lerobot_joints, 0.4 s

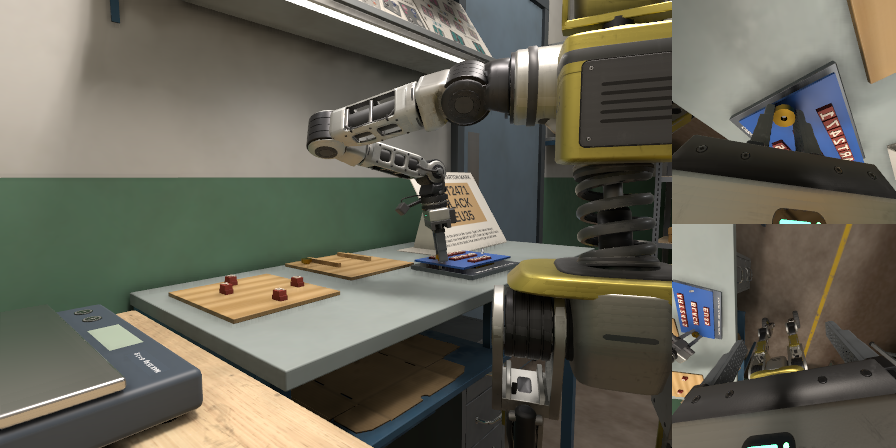R joints 107 35 -72 103 -69 113 -106, 383 -128 374, 0 0 -100, 0 -100 0, 110. L joints 34 80 -59 125 -107 68 152, 315 301 46, 5 -14 -99, 95 32 0, 27. Torso joints 482. Base. Camera -746 151 227, 92 38 -9, 38 -93 -2
{"right_j1.pos": 106.9, "right_j2.pos": 34.8, "right_j3.pos": -72.5, "right_j4.pos": 102.5, "right_j5.pos": -69.0, "right_j6.pos": 112.5, "right_j7.pos": -105.8, "right_grip.pos": 100, "left_j1.pos": 33.6, "left_j2.pos": 79.9, "left_j3.pos": -58.6, "left_j4.pos": 124.7, "left_j5.pos": -107.4, "left_j6.pos": 67.7, "left_j7.pos": 152.1, "left_grip.pos": 25, "t1.pos": 481.5, "forward.pos": 0.0, "left.pos": 0.0, "turn_left.pos": 0.0}

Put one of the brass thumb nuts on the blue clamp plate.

{"right_j1.pos": 106.9, "right_j2.pos": 34.8, "right_j3.pos": -72.5, "right_j4.pos": 102.5, "right_j5.pos": -69.1, "right_j6.pos": 112.5, "right_j7.pos": -105.8, "right_grip.pos": 100, "left_j1.pos": 33.7, "left_j2.pos": 80.0, "left_j3.pos": -58.5, "left_j4.pos": 124.8, "left_j5.pos": -107.3, "left_j6.pos": 67.8, "left_j7.pos": 152.1, "left_grip.pos": 38, "t1.pos": 481.6, "forward.pos": 0.0, "left.pos": 0.1, "turn_left.pos": 0.0}
